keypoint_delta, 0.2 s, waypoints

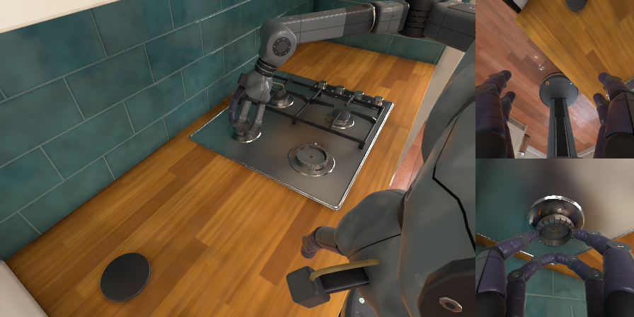R -8 507 690, -41 91 -9, 20 0 -98, 63, tips 22 -39 175, 22 43 176, -22 8 168, -22 -8 168. L 121 319 82, 0 100 0, -17 0 99, 151, tips 22 88 176, 22 -88 176, -22 -88 176, -22 88 176. Camera 1460, -1 69 72, 100 2 0

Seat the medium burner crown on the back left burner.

R500506501503500486497501515t500526493i500460489m500495498r500505498 L500500500
